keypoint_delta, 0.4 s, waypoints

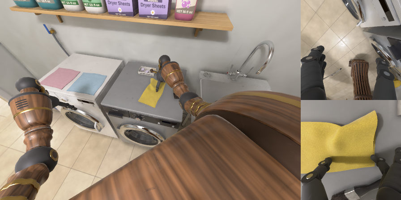R 76 657 679, -7 100 5, 38 -2 92, 100, tips 0 -59 144, 23 103 129, 0 59 146, -23 103 129. L -534 585 362, 0 100 0, 86 0 51, 126, tips 0 76 145, 23 -74 147, 0 -74 147, -23 -74 147. Camera 675, 0 78 62, 100 0 0

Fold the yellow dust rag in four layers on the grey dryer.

R500501501504500508498499494t500505501i500499501m500493501r500499501 L500500500
